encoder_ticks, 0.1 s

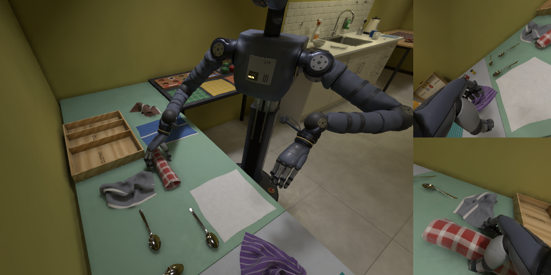R joints 13 39 -26 101 21 -56 64, 559 -265 41, 15 34 -93, 91 -42 -1, 78, tips 15 2 125, 21 95 126, 4 94 126, -12 94 122, -27 94 107. L joints 33 70 -47 130 36 -57 46, 481 251 188, 17 0 -99, -95 27 -16, 60, tips 15 -10 124, 21 -84 126, 4 -84 125, -12 -84 121, -27 -87 109. Torso joints 760. Base. Camera 1030 285 732, -67 -42 -61, -54 84 2
2193,2496,1756,3193,2292,1408,2777,78,15,2,125,21,95,126,4,94,126,-12,94,122,-27,94,107,2427,2844,1511,3528,2458,1394,2571,60,15,-10,124,21,-84,126,4,-84,125,-12,-84,121,-27,-87,109,760,0,0,2048

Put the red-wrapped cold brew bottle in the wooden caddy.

2187,2489,1753,3177,2282,1425,2776,62,16,17,125,21,88,127,4,90,126,-12,94,121,-28,96,107,2427,2844,1511,3528,2458,1394,2571,60,15,-9,124,21,-84,126,4,-85,125,-12,-84,121,-28,-87,109,760,0,0,2048
